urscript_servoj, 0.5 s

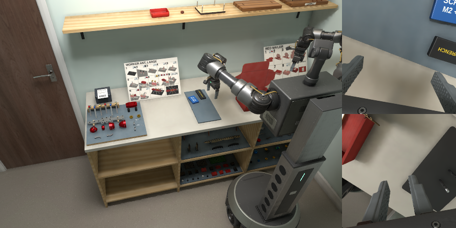R joints 123 42 -120 100 -74 26 -80, 530 -325 1048, 0 10 -100, 72 -69 -7, 30. L joints 105 29 -123 88 -65 14 65, 578 282 906, 0 0 -100, 99 13 0, 104. Torso joints 722. Base. Camera -801 983 2037, 72 -20 -66, -27 -96 0
servoj([2.1433, 0.7248, -2.0985, 1.7430, -1.2867, 0.4469, -1.3895]) # right
rq_move(185) # right
servoj([1.8259, 0.5112, -2.1424, 1.5309, -1.1337, 0.2433, 1.1342]) # left
rq_move(14) # left
set_torso([0.722])
set_base([0.000, 0.000, 0.0000])

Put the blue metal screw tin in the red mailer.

servoj([2.1452, 0.7236, -2.0983, 1.7412, -1.2884, 0.4494, -1.3905]) # right
servoj([1.7409, 0.5271, -2.2213, 1.1679, -1.0975, 0.3487, 0.8357]) # left
set_torso([0.721])
set_base([0.000, 0.000, 0.0006])
